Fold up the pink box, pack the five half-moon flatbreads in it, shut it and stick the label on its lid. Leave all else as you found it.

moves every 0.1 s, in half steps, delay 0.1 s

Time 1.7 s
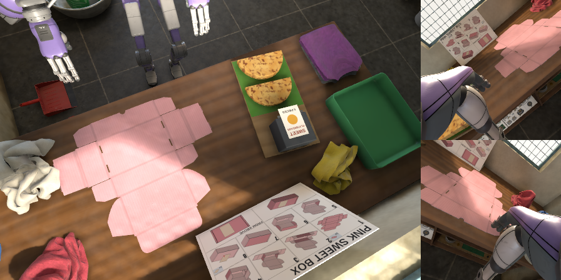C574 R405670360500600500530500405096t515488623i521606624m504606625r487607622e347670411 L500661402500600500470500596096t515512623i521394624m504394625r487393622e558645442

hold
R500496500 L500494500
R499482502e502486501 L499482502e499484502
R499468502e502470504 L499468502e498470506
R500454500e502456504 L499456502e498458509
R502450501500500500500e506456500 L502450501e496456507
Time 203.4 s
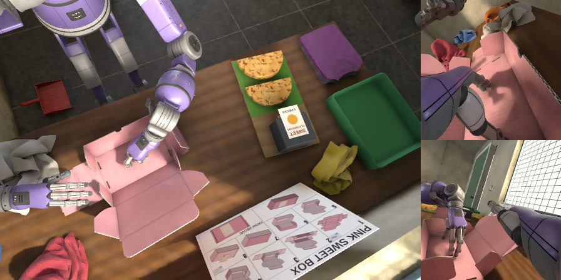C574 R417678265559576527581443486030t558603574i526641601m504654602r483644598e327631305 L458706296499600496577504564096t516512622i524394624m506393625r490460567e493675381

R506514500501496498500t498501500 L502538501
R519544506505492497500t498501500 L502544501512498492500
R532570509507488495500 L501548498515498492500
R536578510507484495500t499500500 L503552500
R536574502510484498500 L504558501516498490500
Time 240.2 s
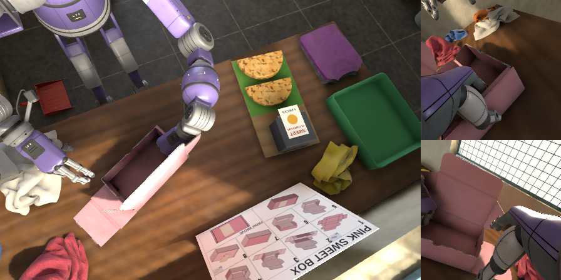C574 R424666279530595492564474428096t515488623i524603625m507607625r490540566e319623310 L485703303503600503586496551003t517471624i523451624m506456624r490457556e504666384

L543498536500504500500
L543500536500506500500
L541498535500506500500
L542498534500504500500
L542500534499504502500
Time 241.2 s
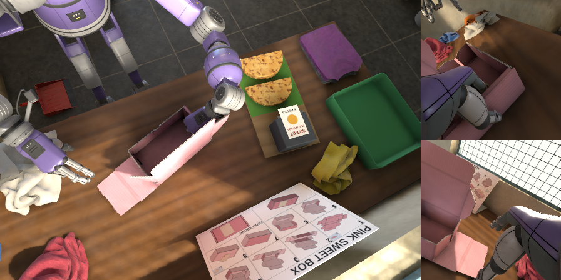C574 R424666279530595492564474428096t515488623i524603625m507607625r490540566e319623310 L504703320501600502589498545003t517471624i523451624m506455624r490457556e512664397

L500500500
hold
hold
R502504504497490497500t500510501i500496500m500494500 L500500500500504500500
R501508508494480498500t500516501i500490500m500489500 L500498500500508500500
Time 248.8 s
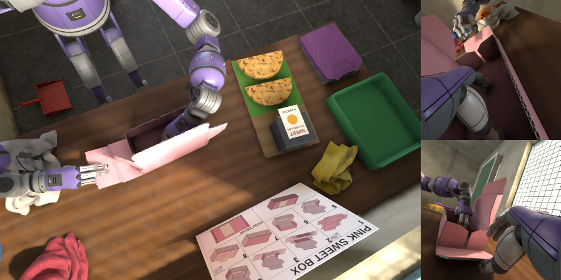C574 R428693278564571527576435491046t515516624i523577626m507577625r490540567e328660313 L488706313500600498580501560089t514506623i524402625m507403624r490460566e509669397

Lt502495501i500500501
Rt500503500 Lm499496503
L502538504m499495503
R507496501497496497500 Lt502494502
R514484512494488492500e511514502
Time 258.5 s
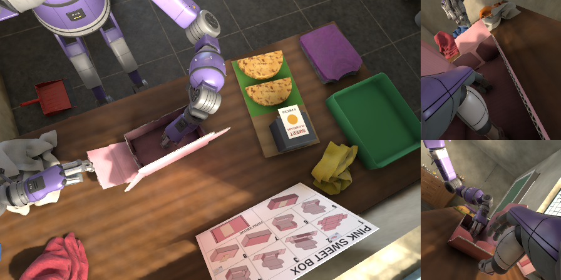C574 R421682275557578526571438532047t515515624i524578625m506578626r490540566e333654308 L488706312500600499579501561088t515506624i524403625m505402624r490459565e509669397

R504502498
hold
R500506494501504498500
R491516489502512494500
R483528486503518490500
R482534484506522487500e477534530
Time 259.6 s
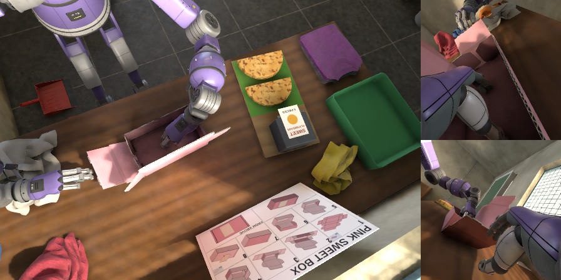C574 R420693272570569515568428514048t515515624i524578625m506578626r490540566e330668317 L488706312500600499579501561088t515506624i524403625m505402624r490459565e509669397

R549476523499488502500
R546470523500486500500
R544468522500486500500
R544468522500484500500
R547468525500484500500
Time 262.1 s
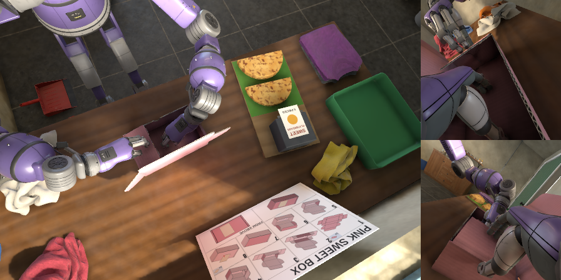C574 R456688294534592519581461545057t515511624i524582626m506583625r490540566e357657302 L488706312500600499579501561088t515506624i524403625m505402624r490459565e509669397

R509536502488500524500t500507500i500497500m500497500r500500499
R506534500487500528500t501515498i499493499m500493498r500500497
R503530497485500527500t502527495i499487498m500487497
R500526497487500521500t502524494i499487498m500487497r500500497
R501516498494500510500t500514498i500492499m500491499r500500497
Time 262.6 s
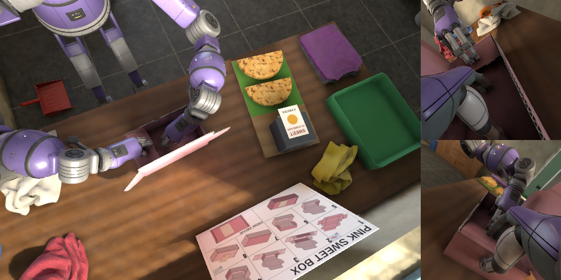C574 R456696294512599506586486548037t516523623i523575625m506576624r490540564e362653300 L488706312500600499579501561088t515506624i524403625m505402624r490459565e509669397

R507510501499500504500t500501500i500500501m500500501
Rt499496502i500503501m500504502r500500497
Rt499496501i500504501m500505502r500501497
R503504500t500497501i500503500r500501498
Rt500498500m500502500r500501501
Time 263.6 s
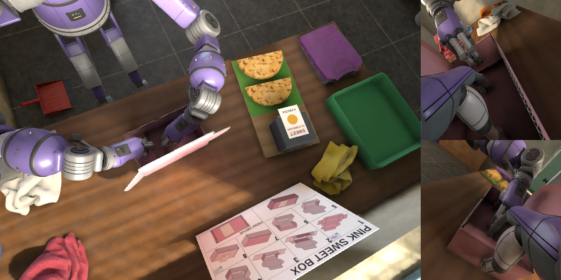C574 R456697294509599505587490548044t515518624i523577625m506577625r490540564e363653300 L488706312500600499579501561088t515506624i524403625m505402624r490459565e509669397

R509516492490500521500r500500499
R506518490490500518500r500500498
R503520487491500513500t500507499i500497499m500497499
R502518489495500509500t499507499i500496499m500496499r500500498
R501522490498500506500t499508499i500496499
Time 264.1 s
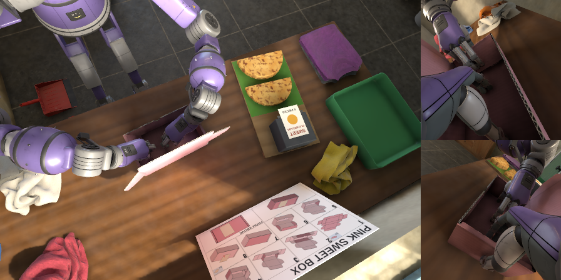C574 R457700293495600497587505549035t516524624i524573625m506574625r490541563e370650299 L488706312500600499579501561088t515506624i524402625m505402624r490459565e509669397

R499524492499500504500t499509499i500496500m500497500
R498524490499500504500t500511498i499496500m500497500r500500501
R495522490t500512498i499496500m500497500
R495520490503502500500t500514497i499495500m500496499r500499502
R492518491t500515496i500495499m500495499e493502499
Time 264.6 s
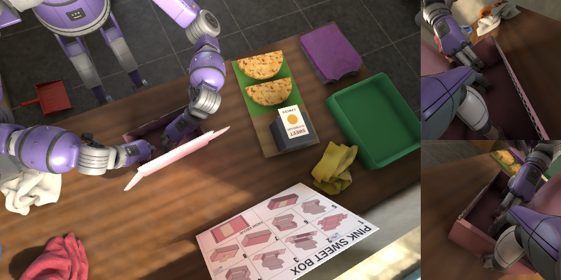C574 R457702292493600494586510549028t516526624i523569625m506569624r490543559e371650300 L488706312500600499579501561088t515505624i524402625m505402624r490459565e509669397

R492518491t500517496i500495499m500495499
R491518489507502498500t500518495i500495499m500496499r500498502
R491518489t500519495m500496499 L503522508
Rt501519495i499495499r500498501 L506484505506498500500
Rt502520494i499495499m500497499 L506444502506494500500
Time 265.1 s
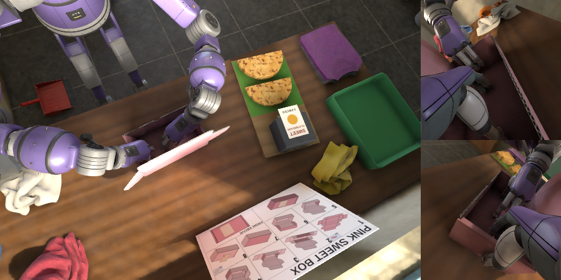C574 R456702292493600494586509550022t515527624i523565624m506564623r490544558e370649299 L488706313500600500579500561088t515504625i524402625m505399624r490459565e509668397

R494518492505504497500t501520494i499495499m500496499 L504412495i500499500m501501500r500501501
Rt501521493i500494498 L504400498500496500500t500501500
Rt501522493m499494498r500499500 L505406507499492502500
Rt501523492i499493498 L504422517500486503500
L508442528497476503500
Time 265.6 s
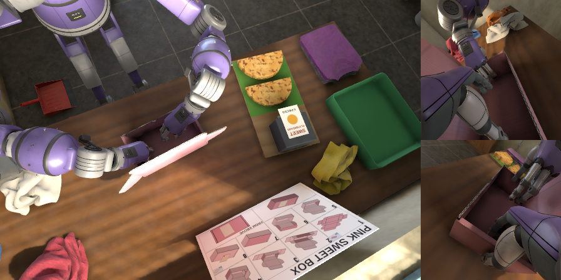C574 R456702291494600495587507549021t516528624i523564624m506565623r490543558e369650299 L489683314500600500575500566088t515505625i524401625m507402625r490460566e514659396

Rt502525491i499492498m500493498 L508462536496468505500
Rt502526491m500492498r500499500 L509470542495466506500
Rt502527490i499491498m500492497 L507472541495466503500
Rt502528489m499491497r500499499 L506470542495466503500
Rt502529488i499491497 L504474535496472505500e506498548
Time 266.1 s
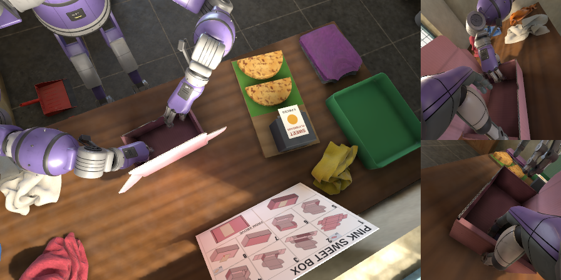C574 R456702291494600496587507549021t516528624i523564624m506565623r490544558e369650299 L491672325498600495552505586089t515505625i524401625m507402625r490460566e519657413

Rt502530488i499490497m500490497 L503488518
Rt503531487m500490496 L502500501502496501500
L501502496
Rt503533486i498489497m499489496r500499499
Rt503534485i498488496
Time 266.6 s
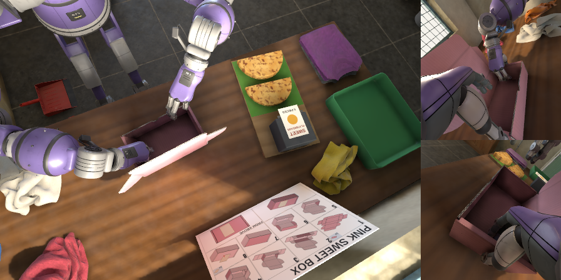C574 R456702291494600496587507549021t516529624i523564624m506565623r490544558e369650299 L491669329497600494543507590089t515505625i524401625m507402625r490460566e519657416

hold
L503502497
L504502495
hold
hold
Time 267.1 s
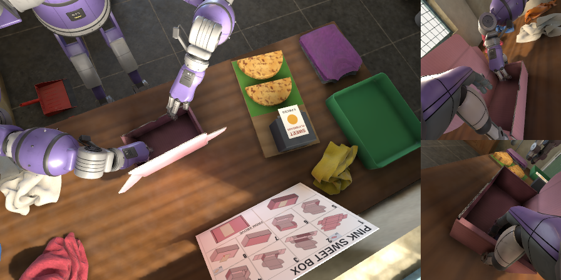C574 R456702291494600496587507549020t516529624i523564624m506565623r489544558e369650299 L492669328497600494543507590089t515505625i524401625m507402625r490460566e519657416

Rt503535484m500488495r500500499
Lt511493501i500495499m500498500
Lt541470497i501482493m500485499r500500513
Lt557442482i502470485m499471495r498483542
Lt545421463i502464476m498459487r494435552
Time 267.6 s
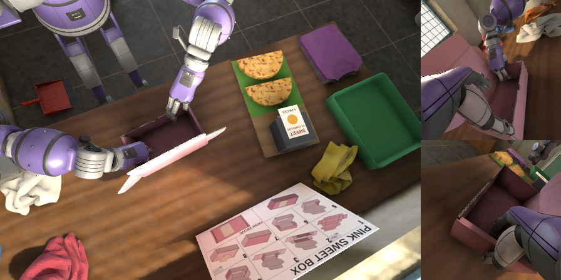C574 R455702291494600496587508549018t516530623i523563623m506564622r489545557e369650299 L492669328497600494543507590079t554480623i525385619m506387624r490461582e519657416

Lt505418452m498461479r493403524
Li501487489r495411489
Li500494494m499493494r499461484
Lt490493497i498504504m500505504r500490492
Lt496509507i492530522m499536520r501516511
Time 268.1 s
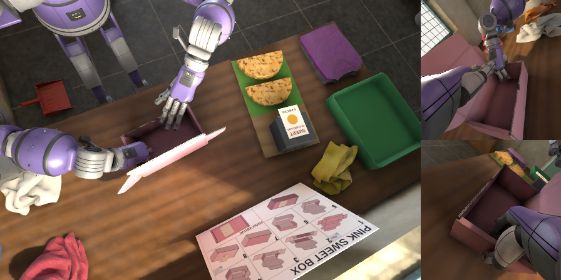C574 R455702291494600496587508549018t516530623i523563623m506564622r489545557e369650299 L492669328497600494543507590028t559398575i526359599m504352607r483362604e519657416

Lt492524513i490564530m500583509r503557515
Lt482538511i493583519m501595474r506591487
Lt470545499i498566504m502567455r506579454
Lt473535493i502535496m502526462
Lt482523494i501510498
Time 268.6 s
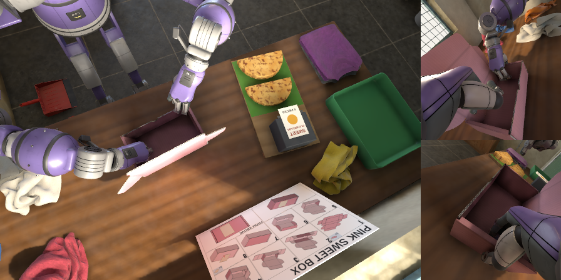C574 R455702291494600496587508549018t516530623i523562623m506563622r489545557e369650299 L492669328497600494543507590000t531446584i517449625m506455583r490459576e519657416

Li500502499r500501493
Lt497503499i500502500m500500494r500500495
L497502497499502502500t498501499i500502499m500500495
L488502495497506503500i500501500
Rt502534485i499490497m499490496r500499499 L474500496495512506500e500498500
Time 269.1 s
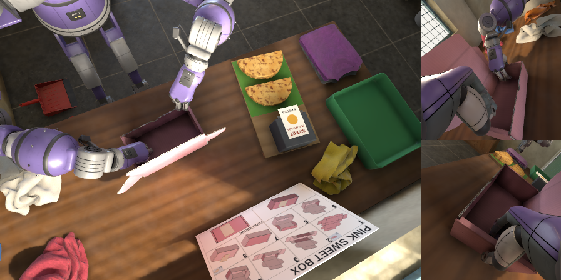C574 R455702291494600496587508549018t516530623i523562623m506563622r489545557e369650299 L490669328495600493544509589000t521455581i517452624m506456574r490460566e519658415

L459496496492518512500i500501500e503494503
L444492494488522516500i500501500e503496503
L430488495486526522500e502498501
L418482501484528528500e500498500
L410476504481530534500i500499500e502496504
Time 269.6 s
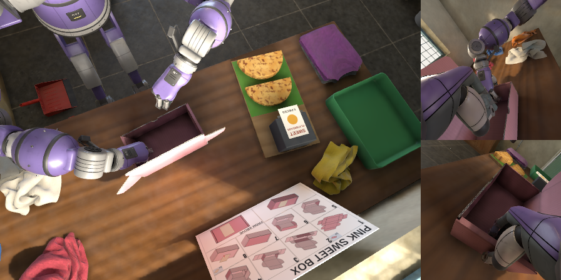C574 R455702291493600496587508549017t516530623i523561623m506562622r489544556e369650299 L473666327476596485559527576000t521456580i517453624m506456574r490460566e519657416

L405468506479528540500e502496504
L407460507481524547500e502496504
L414452508483518551500e502496504
L424448506484508555500e502496507
L438446499487498558500i500498501e502496507
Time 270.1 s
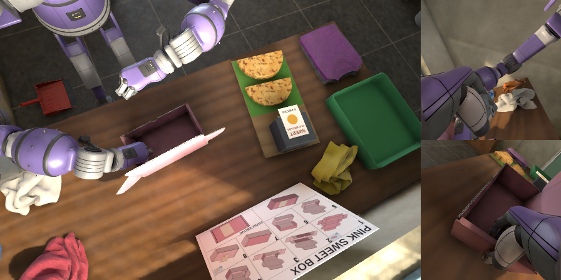C574 R455702291493600496587508549016t516530623i523561623m505562622r489544556e369650299 L447653330436573477552564557000t521456580i518454624m506456574r490460566e520655417

L458446488493488557500e502496507
L482446472497476553500e503492505
L508446454498464546500e506486502
L532448441498452533500e507480498
L553454435500446518500e510474495
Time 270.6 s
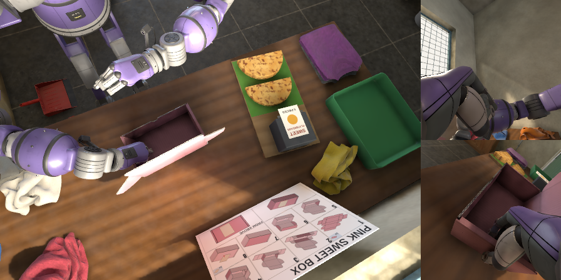C574 R455702291493600496587508549016t516530623i523561623m505562622r489544556e369650299 L443637320421540454505580560000t521456580i518452625m506456574r490460566e522651417

L563466438505444507500e510470495
Rt502534484m500492497 L567486447513444498500e510468495
Rt504533485i499490497 L571510458522446490500e508468497
L566534475530452484500e507470498
L562552490539458479500e505468497
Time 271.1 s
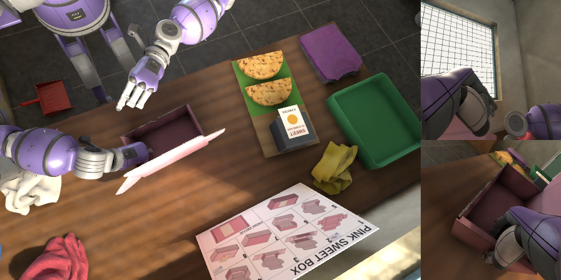C574 R455702291494600496587508549015t516531623i523561623m506562622r489544556e369650299 L462636307453552429477571567000t521456580i518452625m506456574r490460566e524642416

L553562506545466475500e504470495
L548568520548472472500e504472498
L542568534549478471500e504474498
L536562544548484472500e504476501
L531556547545490475500
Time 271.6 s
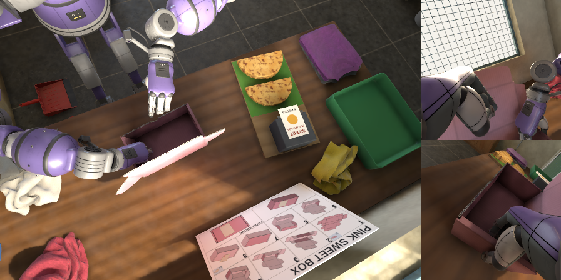C574 R455702291494600496587508549015t516531623i523560623m506561622r489544556e369650299 L476655315486586451473544586000t521456580i518452625m506456574r490460566e525635416

L525548548541494477500
L522538545535496480500
L517528538531498485500
L511520530525500490500
L509514521516500493500
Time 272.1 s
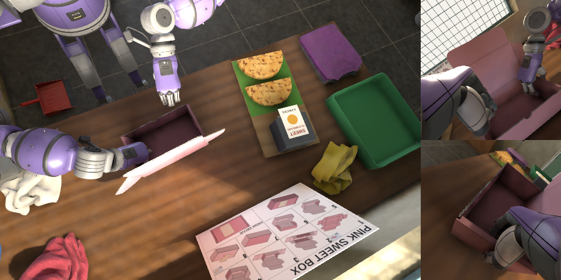C574 R455703291494600496587508549015t516531623i523560623m506561622r489544556e369650299 L481665328502598480476520595000t521456580i518452625m506456574r490460566e526632417

L505508510508500497500
hold
hold
R500514500502502501500 L469514471500496500500
R501514498499502504500 L435526447500492500500
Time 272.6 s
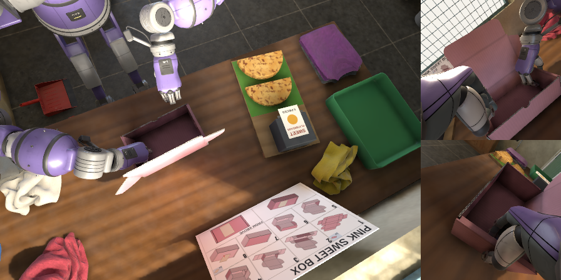C574 R455702291493600495587508549014t516531623i523560623m506561622r489544556e369650299 L479667327504598483475517595000t521456580i518452625m506456574r490460566e525632412

R501514498499500504500 L420532437500490500500
R500514500499500504500 L423532439500490500500e458522380
R500514500499502504500 L425534441500492500500
R500514500499502504500 L426536442
R498514499499500504500 L423540442500498500500
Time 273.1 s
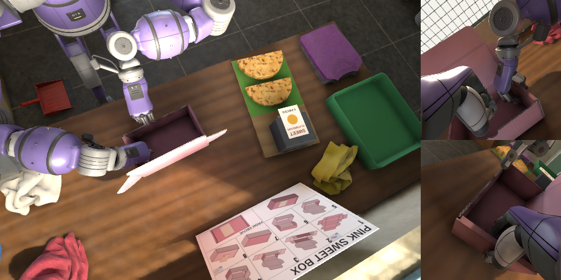C574 R455703291488599493586514548014t516532623i523560623m506561622r489544556e371648299 L458676311505599484468517593000t521456580i518452625m506456574r490460566e513640381

R498514499499500504500 L429538447e441524428
L458524466
Rt502531486 L486508488
hold
hold
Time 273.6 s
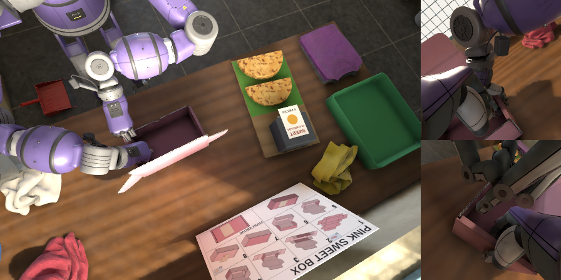C574 R455703291486599491586516549013t516532623i523560623m506561622r489544556e372648299 L449681304506599484468517593000t521456580i518452625m506456574r490460566e505643371

hold
hold
R498510499500502503500
R500508500498502506500
R500506500498502506500
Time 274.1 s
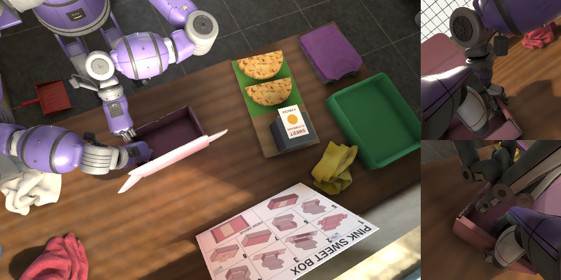C574 R455703290484598490586519548012t516533622i523560623m506561622r489544556e373647299 L449681304505599484468517593000t521456580i518452625m506456574r490460566e505643371

R500504500498500506500
R502500501498500506500
R502498501498500506500t503532485i498486495m500488495
Rt501527487i498484494m500490497
Ri498482493
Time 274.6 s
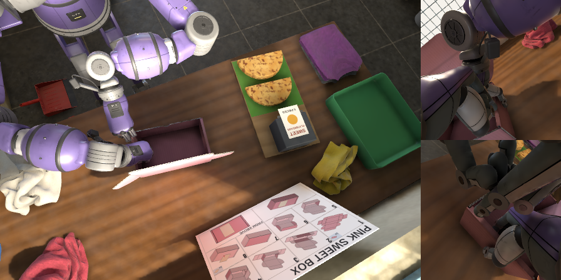C574 R455703290478597488584525548005t518539622i523560623m506557621r489544556e375646299 L449681304505599484468517593000t521456580i518452625m506456574r490460566e505643371

Rt499527487
Rt499528486
hold
hold
hold
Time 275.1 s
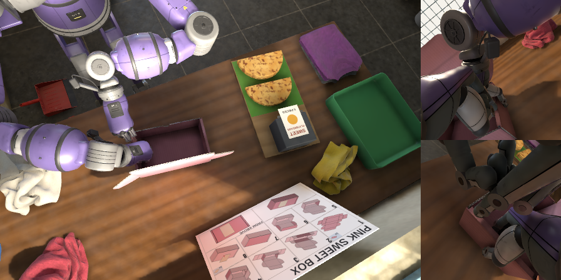C574 R455702290479597488585524548004t518538622i523559623m506556622r489544556e375646299 L449681304505599484468517593000t521456580i518452625m506456574r490460566e505643371

R497498503
hold
hold
hold
L506502502500516500500
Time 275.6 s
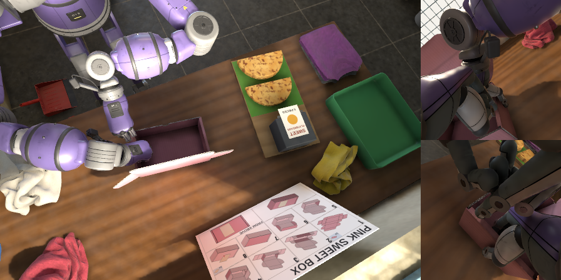C574 R455702291479597488584524548004t518538622i523559623m506556622r489544556e375646299 L449681304505599484468517593000t521456580i518452625m506456574r490460566e505643371

L513506506500530500500
L516508509500534500500
Rt498528486i497484493 L515510507500534500500
L512522505500526500500
L507534504499514502500e513508525
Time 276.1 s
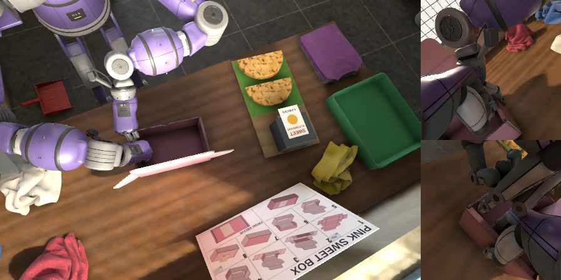C574 R455702291479597488584524548004t518538622i522559623m506556622r489544556e375646299 L452684305501599483495517598000t521456580i518452625m506456574r490460566e513643381

L503532503499506502500
L500524503500502500500
R500498500t498528487m499491495 L499524502
L500530503i499499500
L499538504
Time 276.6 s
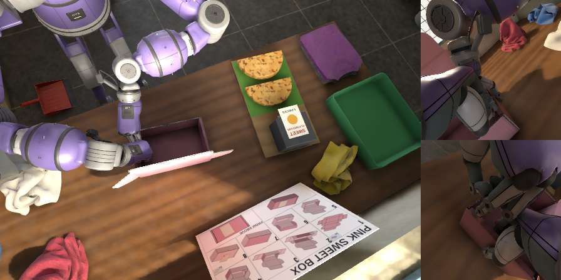C574 R455702291479597488585524548005t516538622i521559624m505556622r489544556e375646299 L452688305500598481498519598000t521456580i518453624m506456574r490460566e513645383

L499544504
L500544506
L500544506
hold
hold
Rt498527486m500490494 L505500507
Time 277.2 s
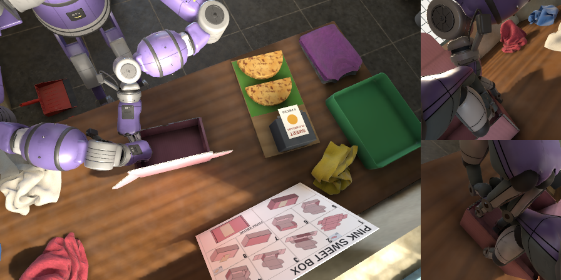C574 R455702291479597488585524547005t516538623i521560624m505557622r489544556e375646299 L452688305500598479498521598000t521456580i518455624m506457574r490460566e513646384

L512460510i499497501e510466501
L534430519503496500500i499497501e523452522
L555430537i500498501e534454553
L572444546502494501500e538456572
L582458546503494500500
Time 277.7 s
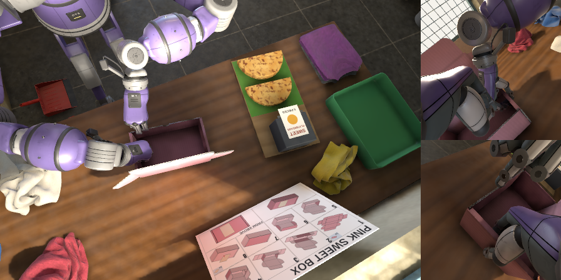C574 R455702291479597488584524548004t516538623i521559624m505556622r489544556e375646299 L463674313501599483495517598000t521456580i517452625m506456574r490460566e520636394

L585468542506494500500
Rt497527487i499483493 L591472541507494501500
L593476543507496501500
L591478541507496501500
L594482541507494501500
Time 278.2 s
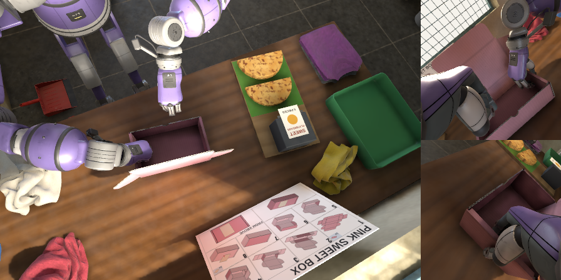C574 R455702291479597488584524548005t516538623i521559624m504556622r489544556e375646299 L488667325501599488490512599000t521456580i517452625m506456574r490460566e526630418

L587488540507494501500e500484571
R499500504500498500500 L567492539507490501500e497482556
R498500509500494500500 L544494535506488500500
R498500511500492500500 L537496534503486500500
R497502513501492498500 L537498534504486501500
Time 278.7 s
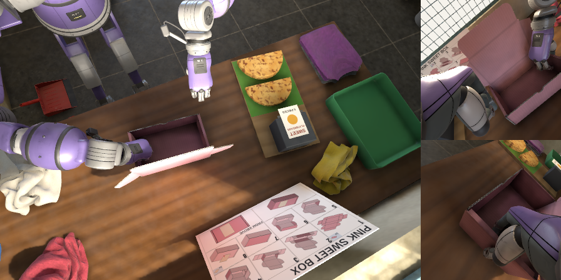C574 R454702292479597487583525551005t516538623i521559624m504556622r489544556e375646299 L505664335501600493481507598000t521456580i517452625m506456574r490460566e525626433

R497500513501492498500 L537496534504486501500
R495500512500492500500 L537496534504486501500
R495500512500492500500 L535496536504486501500
R495500512500492500500 L535496536504484501500
R498500511500492500500t496527486m501490494 L535496533504484501500
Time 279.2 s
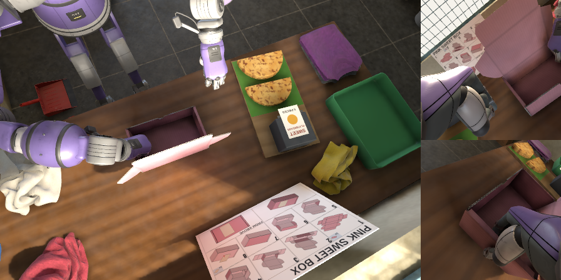C574 R453702296480597486578525557005t515538623i521559624m504556622r489544556e374646299 L515663345500600497468503595000t521456580i517452625m506456574r490460566e523625443

R498500511501492498500 L535496533504486501500
R498500511501492498500 L535496536504486501500
R497500510500492500500t497521491i500488495m500492496 L532498533504488501500
Rt499508498i500496499m499497499 L521498521503492500500
R500500503t500500499i500501500m499501500
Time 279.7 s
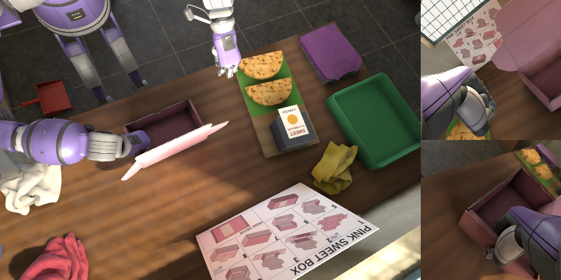C574 R453702298481597484575525562005t515537623i522558624m506556622r489544556e374647299 L523662353499600500457500590000t521456580i517452625m506456574r490460566e521625449

Rt500499500i499502500m499502500 L500500500
Rt500499499i499502500m500503500
Rt500499500i500503500m500503500
Rt500494500i500507500m500507501r500499502
Rt499484501i501514501m500514503r500498504
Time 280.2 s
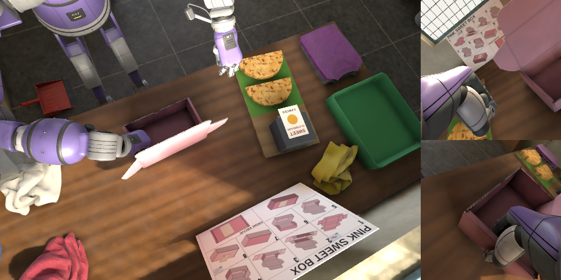C574 R453702298481597485575524562013t516533623i521563624m505560622r489544556e374647299 L523662353500600500457500590000t521456580i517452625m506456574r490460566e521625450

Ri502512501m501513503r500499505
Rt500490501i502507501r501498507
Rt500497500m501504501r501499506
Rr500498504
Rr500499502
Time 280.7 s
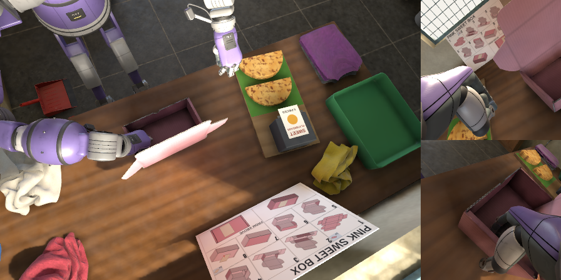C574 R453702298481597485575524562040t515519624i523575625m506574625r490540565e374647299 L523662353500600500457500590000t521456580i517452625m506456574r490460566e521625449

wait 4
L499498502
hold
hold
hold
R498456499
R497410497e495454488
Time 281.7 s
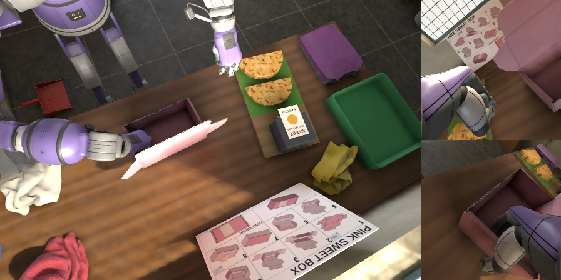C574 R453701298481597485575525562040t515519624i523575625m506574625r490540566e373645299 L523662353500600500457500590000t521456580i517452625m506456574r490460566e521625450

R496392499501502498500e493444486
R490400499501506498500
R478424495502518494500
R468454488505528488500
R462472483506532484500
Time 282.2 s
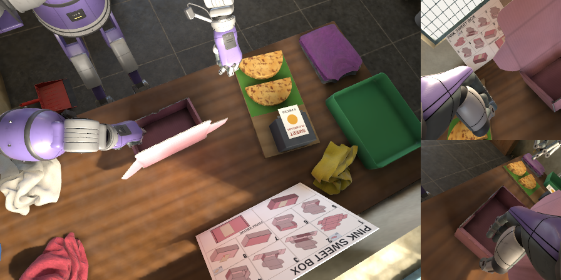C574 R449677297484598487581521555040t515519624i523575625m506574625r490540566e366635296 L523662353500600500457500590000t521456580i517452625m506456574r490460566e521625450

R462478483506534484500
R460482482506534487500
R460486482506532487500
R462484483506532484500
R461482485506534484500
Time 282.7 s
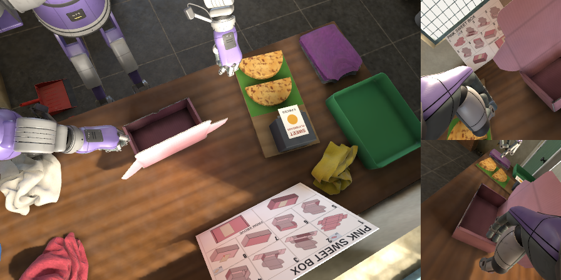C574 R439671293495600496596506527040t515519624i523574625m506574625r490540566e346636298 L523662353500600500457500590000t521456580i517452625m506456574r490460566e521625450

R459482486505534485500e431490519
R459482486506534487500
R459482480506534487500
R458482475508532488500
R458480469510532488500
